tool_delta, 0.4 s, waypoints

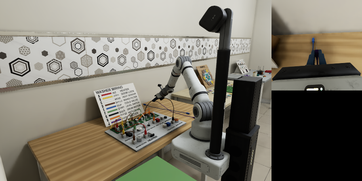R 166 528 1651, -59 64 49, 66 4 75, 12. Base. Camera 1415, -1 25 97, 100 3 0

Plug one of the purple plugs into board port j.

R570417371520469492488 B500500500
